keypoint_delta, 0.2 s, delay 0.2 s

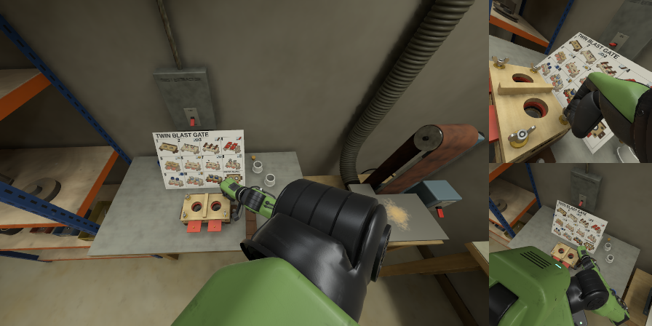R -100 683 349, -27 94 21, -63 -34 70, 0, tips 21 43 81, 18 42 123, 6 43 75, -10 40 66. Base. Head -49 52. Camera 779, -1 79 61, 100 2 0

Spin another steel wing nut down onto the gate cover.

R492498492498500501498499501t501502500i499502500m500500500r500500500 B500500500
